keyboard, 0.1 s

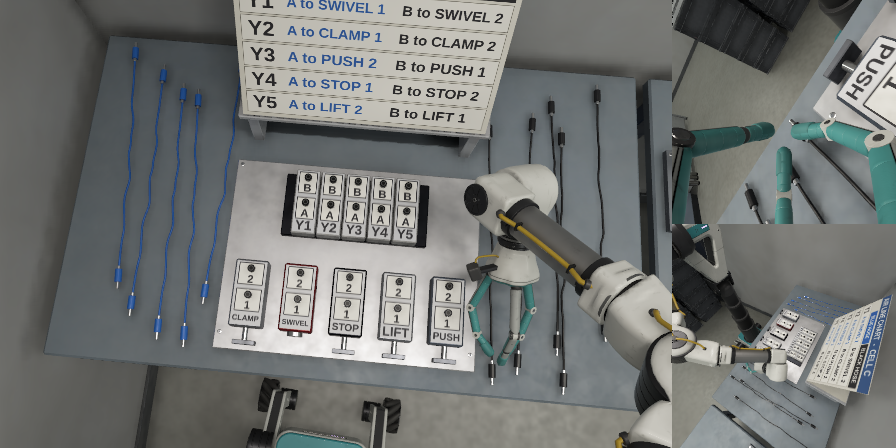R 272 1028 32, -4 57 -82, 3 82 57, 18, tips 0 -17 198, 12 7 198, -12 7 198. Base. Camera 1083, -1 97 24, 100 1 0

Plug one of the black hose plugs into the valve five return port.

> a1 f7 s6
